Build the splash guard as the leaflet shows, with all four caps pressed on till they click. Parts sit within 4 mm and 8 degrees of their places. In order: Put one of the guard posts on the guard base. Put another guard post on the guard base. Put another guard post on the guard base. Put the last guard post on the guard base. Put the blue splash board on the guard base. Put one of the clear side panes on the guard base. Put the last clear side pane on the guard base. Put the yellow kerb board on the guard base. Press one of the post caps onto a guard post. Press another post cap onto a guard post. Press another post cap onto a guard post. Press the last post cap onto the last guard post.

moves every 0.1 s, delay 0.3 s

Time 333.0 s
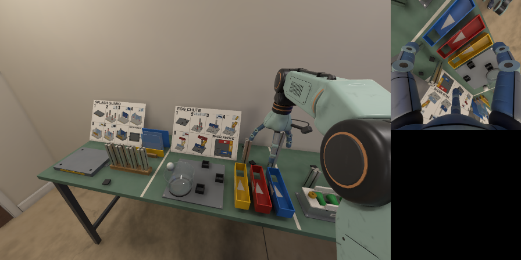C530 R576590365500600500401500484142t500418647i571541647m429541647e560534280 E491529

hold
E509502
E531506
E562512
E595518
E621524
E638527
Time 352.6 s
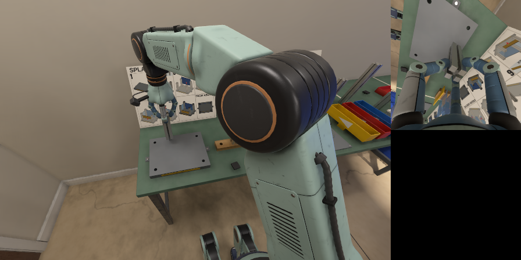C548 R469600351500600500481500598028t500479645i520511646m480511646e523532283 E488548

R491501500t500517492m531488482
hold
hold
R501499500
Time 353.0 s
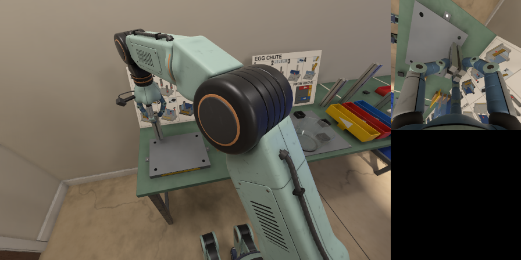C548 R461601351500600500481500598028t500479645i520511646m480511646e517536285 E488548

Rt500516492m532488480
hold
R499500500
R496501499501500500500
R493502498
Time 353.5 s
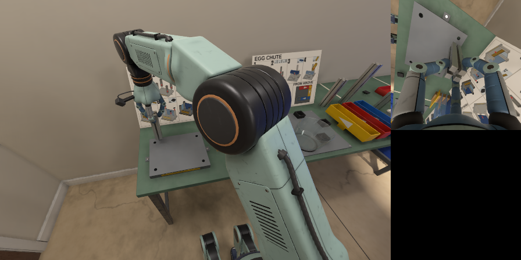C548 R461601351500600500481500598028t500479645i519511646m480512646e518536285 E488548

R490503497501499500500
R489504497501499501500
R490505497502499501500
R493506497
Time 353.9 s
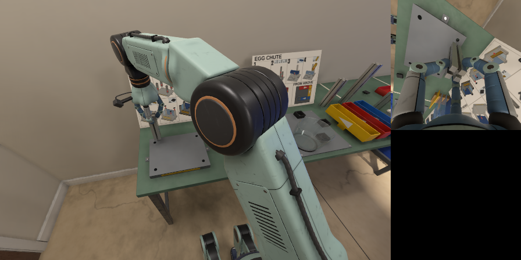C548 R458602351500600501480499598028t500479645i520511646m480512646e516537285 E488548

R497505499t500515493i469490482m532488481
R499504501
hold
hold
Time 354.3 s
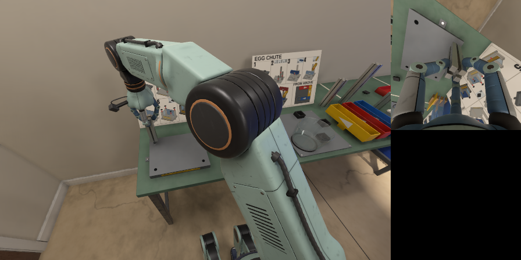C548 R455605350499600503479497598028t500479645i519511646m480512646e515537285 E488548

hold
R500501500
R499502500500501500500
R498504500
R499505499
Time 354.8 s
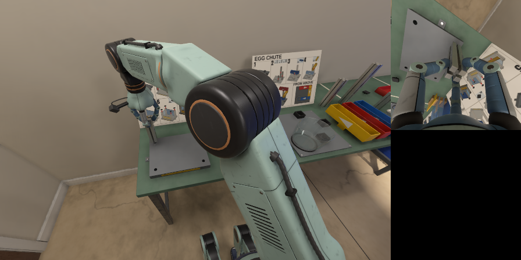C548 R455605350499600503479497598028t500479645i519511646m480512646e515537285 E488548

R500505499
R500505500
Rt500514494m532489481
hold
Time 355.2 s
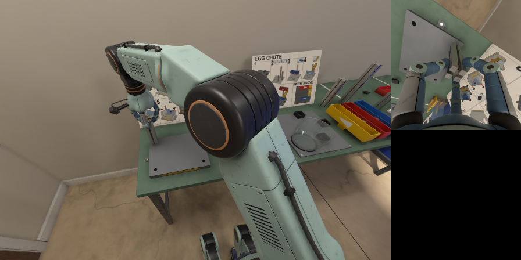C548 R455607350499600503480497598028t500479645i519511646m480512646e515537285 E488548

hold
R500502500
R500504500
R500505500
R500504500
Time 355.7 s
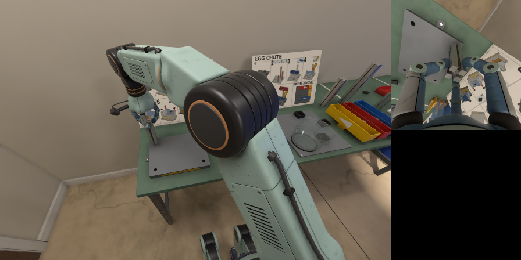C548 R455608350499600503480497598028t500479645i519511646m480512646e514538285 E488548

R500504500
R500505501
R500507501t500513494i468491482m532490481
R499508501
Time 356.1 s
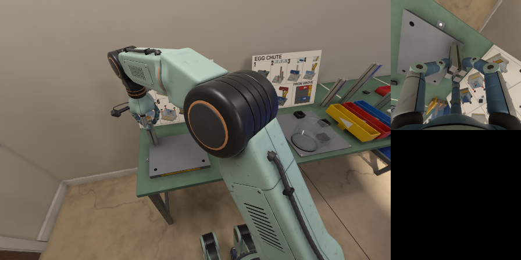C548 R455610350499600503480497598028t500479645i519511646m480512646e514538285 E488548

hold
hold
R500505500
R500501500
R500499500
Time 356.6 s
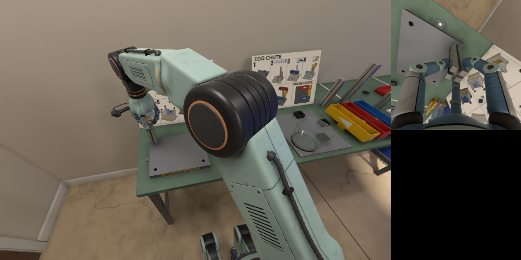C548 R454610350499600503480497598028t500480645i519512646m480512646e514538286 E488548

R500497500
hold
hold
Rt500511495m533490480
hold
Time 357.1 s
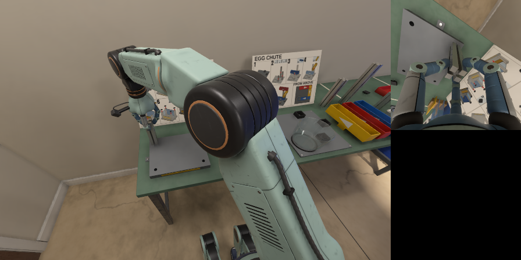C548 R455609350499600503480497598028t500479645i519512646m480512646e514538285 E488548

R500499500
R500497500
R500496500
R500497500
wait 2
